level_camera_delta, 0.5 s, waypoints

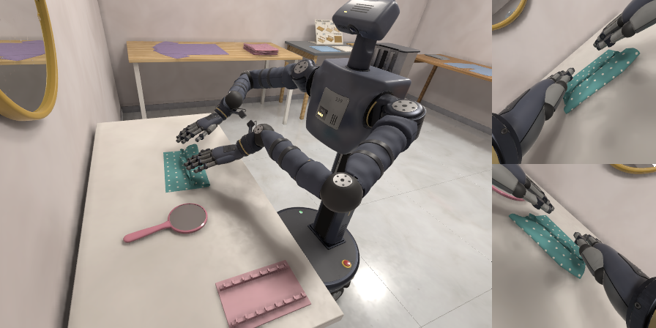R -131 546 894, -18 97 -18, -81 -25 -54, 29, tips 55 104 74, 27 143 97, 4 153 102, -17 145 97, -40 123 85. L -66 548 729, -25 97 5, 96 24 14, 29, tips 56 -104 74, 27 -144 97, 4 -153 102, -17 -145 97, -40 -123 85. Base. Camera 1382, 4 57 82, 100 -8 0

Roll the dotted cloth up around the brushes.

R510549482486498522499t500500500i500500500m500500501r500500500 L497548523498519527501t500499500i500500500m500500500r500500500l500500500 B500500500
